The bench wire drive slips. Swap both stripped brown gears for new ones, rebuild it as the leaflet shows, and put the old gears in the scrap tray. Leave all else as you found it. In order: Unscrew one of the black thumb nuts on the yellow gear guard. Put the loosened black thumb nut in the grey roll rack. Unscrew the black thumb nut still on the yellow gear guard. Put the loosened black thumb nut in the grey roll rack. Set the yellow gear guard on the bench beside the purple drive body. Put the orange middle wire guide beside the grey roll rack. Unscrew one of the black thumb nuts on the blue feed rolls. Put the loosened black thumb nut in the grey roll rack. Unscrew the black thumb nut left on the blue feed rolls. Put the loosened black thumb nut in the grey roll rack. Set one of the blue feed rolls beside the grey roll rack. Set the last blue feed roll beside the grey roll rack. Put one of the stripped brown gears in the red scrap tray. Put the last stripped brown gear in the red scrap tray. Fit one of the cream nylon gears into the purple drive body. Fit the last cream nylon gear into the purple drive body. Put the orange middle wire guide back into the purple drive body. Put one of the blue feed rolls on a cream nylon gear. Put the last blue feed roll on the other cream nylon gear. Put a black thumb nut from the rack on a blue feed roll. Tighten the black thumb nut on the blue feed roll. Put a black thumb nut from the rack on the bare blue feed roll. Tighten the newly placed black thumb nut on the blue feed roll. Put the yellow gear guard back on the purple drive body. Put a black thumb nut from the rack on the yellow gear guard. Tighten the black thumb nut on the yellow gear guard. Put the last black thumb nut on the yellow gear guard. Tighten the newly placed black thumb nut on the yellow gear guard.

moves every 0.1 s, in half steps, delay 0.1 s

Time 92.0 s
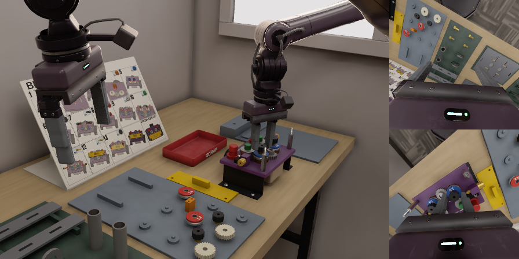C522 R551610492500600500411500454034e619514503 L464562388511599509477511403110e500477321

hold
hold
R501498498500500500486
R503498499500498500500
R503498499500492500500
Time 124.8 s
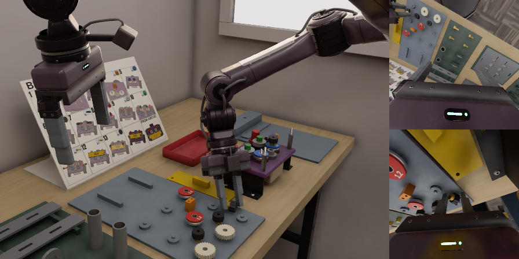C522 R529633454517590460592500539043e582532483 L464562388511599509477512403110e500477321

hold
hold
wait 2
R503488499
R502470501
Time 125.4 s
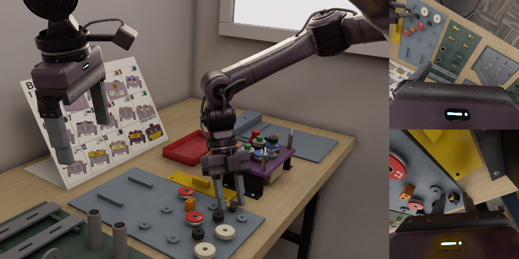C522 R529633454517590460592500539041e582532483 L464562388511599509477512403110e500477321

R502456501
R503446499499498502500
R502454501506494513500
R500476504514490529500
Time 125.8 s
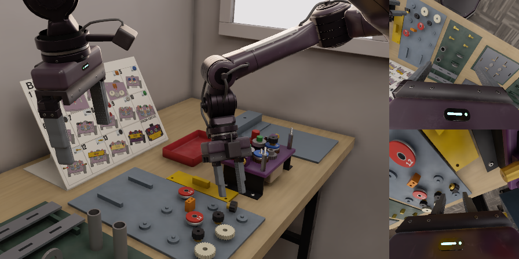C522 R529622455514591462591503541041e587526488 L463562388511599509477512403110e500477321

R495490507522484541500
R492492510528480550500
R489490506530478553500
R490490503535478553500
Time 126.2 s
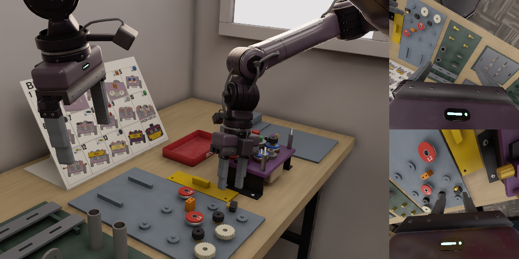C522 R527620456488597478582522554041e598524495 L464562388511599509477512403110e500477321

R495492502538480552500e549496517
R497492501538480550500
R497490501541480549500
R499492502542482545500
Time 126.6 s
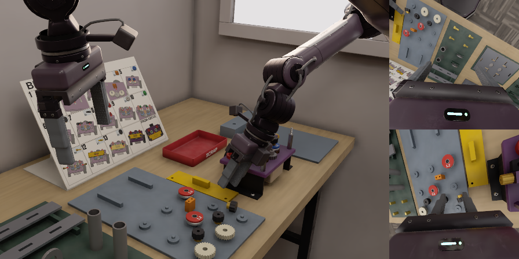C522 R525618456453588501560531574041e610523500 L464562388511599509477512403110e500477321

R501494503540486540500e533526503
R503494503534490533500e522528498
R504496501532492528500e507532494
R503494499531492525500e494538489
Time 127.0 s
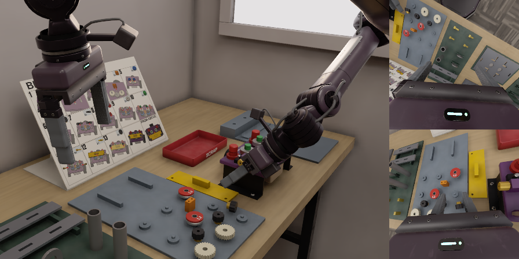C522 R525617457428567519543521588041e617530500 L464562388511599509477511403110e500477321

R503494499531492525500e477544482
R503492499533492526500e467550476
R503492499533494526500e467560470
R505492493528496522500e478560470
